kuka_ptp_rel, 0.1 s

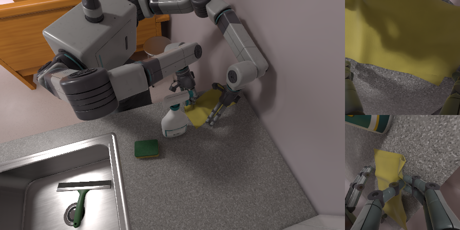R joints 135 14 -113 103 -93 77 106, 543 -6 935, 47 -17 -87, -81 29 -50, 0, tips 0 -4 146, 12 9 147, -12 8 146. L joints 121 13 -118 59 -59 77 115, 677 30 911, -2 -6 -100, 24 97 -6, 126, tips 0 102 126, 12 -102 129, -12 -102 129. Torso joints 163. Camera 664 -423 1602, -23 41 -88, 88 47 -1

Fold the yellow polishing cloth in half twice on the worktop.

R: GRIP(1.0)
R: SET_thumb({thumb_x 0.0, thumb_y -17.0, thumb_z 4.0})
R: SET_index({index_x 0.0, index_y 13.0, index_z 2.0})
R: SET_middle({middle_x 0.0, middle_y 13.0, middle_z 2.0})
